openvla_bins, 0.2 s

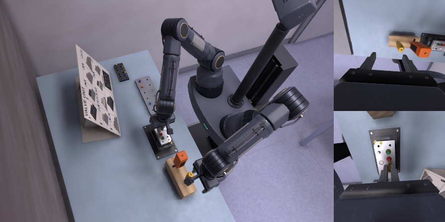R -33 87 1363, -12 49 86, -91 30 -30, 8. L 131 276 1097, -12 48 87, -41 -82 40, 76. Base. Camera 1349, 12 -49 -86

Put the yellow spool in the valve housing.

128 129 130 128 128 128 0 128 128 128 128 128 128 176 128 128 128
